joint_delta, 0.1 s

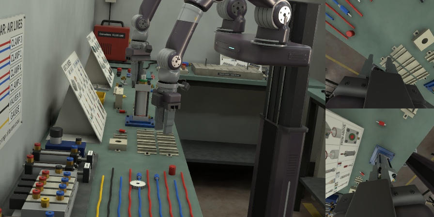R joints -5 37 36 83 1 24 70, 461 -153 184, 0 0 -100, -91 -41 0, 12. L joints 20 56 29 70 0 25 -1, 473 339 111, 0 0 -100, 34 -94 0, 39. Torso joints 925. Base. Camera 931 1868 543, -27 -93 -22, -96 26 9

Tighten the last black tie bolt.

R499491504511486493794488 L500499500501500499500500 B500500500
